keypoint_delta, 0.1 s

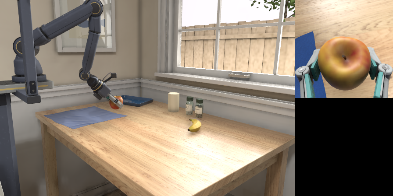R -150 282 1214, 62 71 34, 48 0 -88, 67. Camera 381, 0 20 98, 100 0 0

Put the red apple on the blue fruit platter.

R505492545495499499495499520
